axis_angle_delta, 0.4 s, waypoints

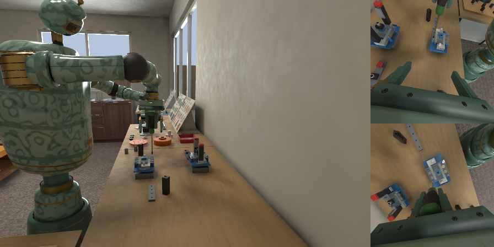R 410 65 1000, -2 -10 -99, -99 16 0, 29. L 397 242 940, 0 -71 -71, -100 0 0, 100. Base. Camera 455 -958 1216, 11 97 -20, 99 -11 1

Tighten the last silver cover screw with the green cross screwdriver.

right position: 0.1 0.2 0.0; rotation: 0.00 0.00 1.00 54.8; gripper: 0.0
left position: 0.0 0.0 0.0
base: 0.0 0.0 0.0
